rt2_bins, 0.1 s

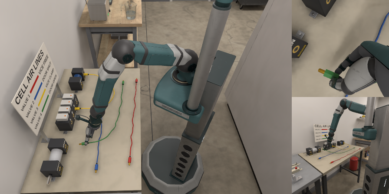R 391 474 81, -9 74 -66, 43 -57 -70, 4, tips 15 32 124, 16 59 125, 7 45 63. Base. Camera -170 784 1107, 33 -57 -75, -86 -52 1

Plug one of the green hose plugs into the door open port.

0 137 134 120 128 130 120 255 128 128 128 129 127 128 128 128 128 128 128 128
